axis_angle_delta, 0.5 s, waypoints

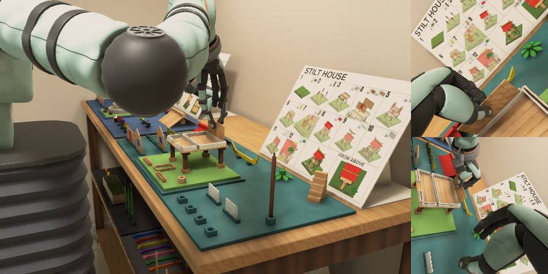R 410 -192 228, 1 1 -100, 80 60 1, 40, tips 13 13 104, 18 66 105, 3 65 106. L 518 4 128, 6 1 -100, -100 2 -6, 0, tips 13 -34 104, 18 -45 105, 3 -45 105. Base. Camera 77 -902 388, 40 87 -28, 91 -41 0

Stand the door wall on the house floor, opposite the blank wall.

right position: 0.0 0.1 0.0; rotation: 0.05 -0.34 -0.94 0.9; gripper: 4.0; thumb: 0.0 0.0 0.0; index: 0.0 0.0 0.0; middle: 0.0 0.0 0.0
left position: 0.1 0.0 0.1; gripper: 1.9; thumb: 0.0 1.1 0.0; index: 0.0 -1.1 0.0; middle: 0.0 -1.1 0.0
base: 0.0 0.1 0.0
